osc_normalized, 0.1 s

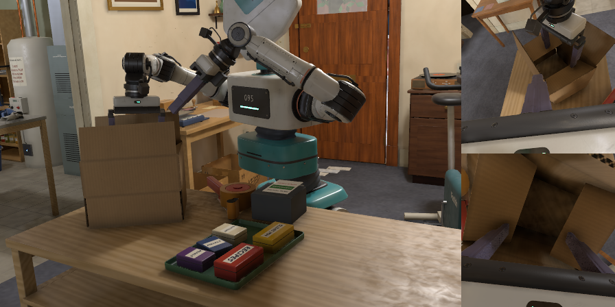R 549 -17 175, 8 0 -100, 94 -32 8, 126. L 505 150 318, 53 -50 -68, -79 -58 -19, 0. Base. Camera 1144 1340 517, -55 -80 -24, -82 57 -6

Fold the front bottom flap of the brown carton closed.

[0.000, 0.000, 0.000, 0.000, 0.000, 0.000, -0.96, 0.073, 0.008, -0.056, -0.045, -0.024, -0.157, 1.00, 0.000, 0.000, 0.000]
